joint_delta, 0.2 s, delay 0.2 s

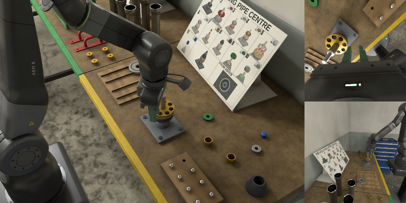R joints -8 24 107 1 49 52, 432 -11 115, 0 1 -100, -70 -71 -1, 22. Torso joints 480. Base. Camera 114 -599 809, 34 64 -69, 87 -48 -2

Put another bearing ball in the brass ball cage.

R579518481500503421505 B500500500
